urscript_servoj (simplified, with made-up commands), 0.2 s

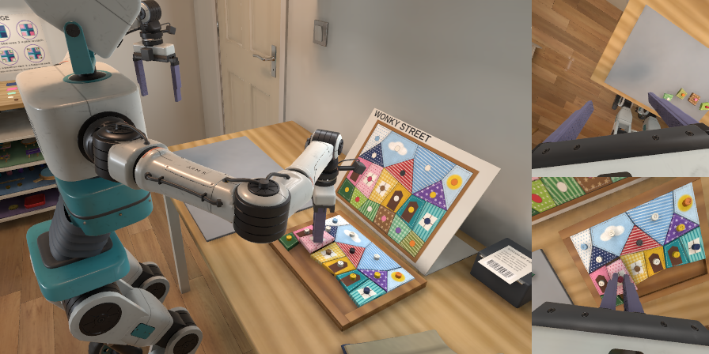R joints 79 69 -84 99 -95 87 68, 447 -392 830, 0 0 -100, -61 -79 0, 13. L joints 117 66 -84 121 -64 109 -89, 332 280 1045, 0 0 -100, 50 -87 0, 128. Torso joints 304. Base. Camera -94 -908 1451, 50 69 -52, 81 -59 0
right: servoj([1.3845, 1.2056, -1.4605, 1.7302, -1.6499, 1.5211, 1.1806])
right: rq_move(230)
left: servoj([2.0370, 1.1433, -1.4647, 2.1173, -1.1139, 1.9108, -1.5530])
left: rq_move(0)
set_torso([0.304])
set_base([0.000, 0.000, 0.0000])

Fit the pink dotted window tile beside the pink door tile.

right: servoj([1.3809, 1.2018, -1.4619, 1.7278, -1.6525, 1.5171, 1.1824])
right: rq_move(254)
set_base([0.000, 0.000, 0.0001])
